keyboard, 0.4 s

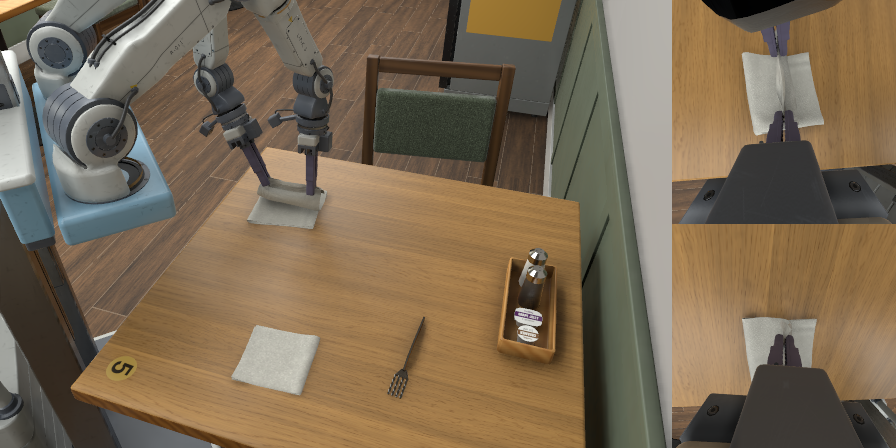R -53 719 1020, -4 99 -14, -25 -15 -96, 3. L -158 714 1049, 40 88 -25, -25 -15 -96, 3. Camera 778, 0 63 78, 100 0 0

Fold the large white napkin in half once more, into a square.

R> a4 f18 s14 k1 x2 L> a3 f17 s14 k1 x3
